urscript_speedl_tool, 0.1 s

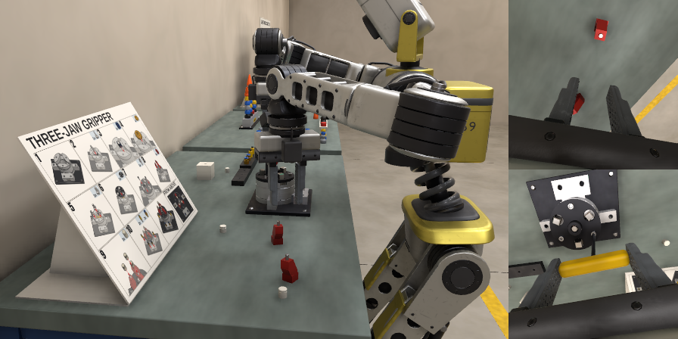R 31 209 1122, 0 100 0, -6 0 -100, 79. L 58 278 834, 0 100 0, 99 0 17, 36. Base. Camera 1257, 0 26 97, 100 0 0

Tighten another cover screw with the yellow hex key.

speedl(in_tool([-0.001, 0.001, 0.011, 0.00, 0.00, 0.00]), a=5) # right
rq_move(96) # right
speedl(in_tool([0.000, 0.000, 0.000, 0.00, 0.00, 0.00]), a=5) # left
rq_move(172) # left
set_base([0.000, 0.000, 0.00])
